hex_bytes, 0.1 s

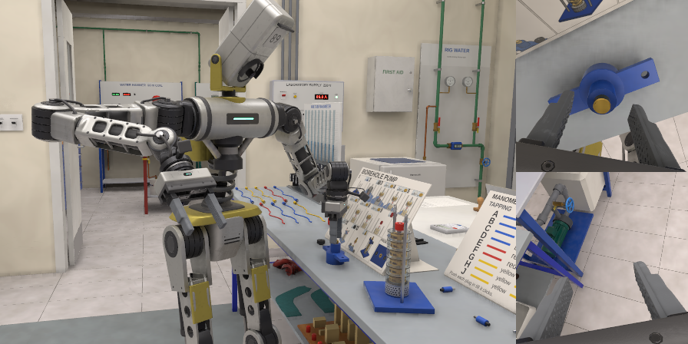R -101 218 862, 47 69 -55, -77 0 -64, 65. L 247 393 1402, 0 100 0, -38 1 -92, 58. Base. Camera 476, 0 13 99, 100 -1 0

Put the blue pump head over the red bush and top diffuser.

8008008008008008006857FD7F886C800800800793800800800
